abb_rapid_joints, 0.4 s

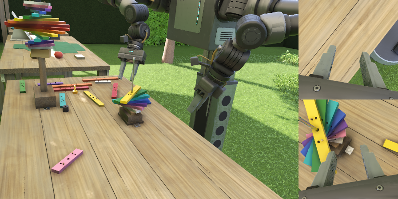R joints 95 -1 -110 113 -57 -33 -25, 456 77 150, 38 37 -85, 69 -72 0, 42. L joints 107 90 -125 133 -53 -3 -115, 333 395 133, 19 -37 -91, -89 -45 0, 42. Torso joints 777. Base. Camera 817 972 427, -44 -82 -36, -89 44 9
T_ROB_R: MoveAbsJ [94.7,-0.7,-109.9,113.5,-56.6,-33.0,-25.2], vmax, fine, tool0;
T_ROB_R: g_MoveTo 42.2;
T_ROB_L: MoveAbsJ [107.0,90.1,-125.4,133.0,-53.2,-2.9,-114.7], vmax, fine, tool0;
T_ROB_L: g_MoveTo 42.4;
Set_torso [777.4];
Set_base [0.0,0.0,0.0];

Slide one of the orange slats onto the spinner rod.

T_ROB_R: MoveAbsJ [95.3,14.7,-114.7,121.6,-55.5,-40.8,-20.9], vmax, fine, tool0;
T_ROB_L: MoveAbsJ [107.2,90.1,-125.2,133.3,-53.6,-2.8,-114.3], vmax, fine, tool0;
Set_torso [775.7];
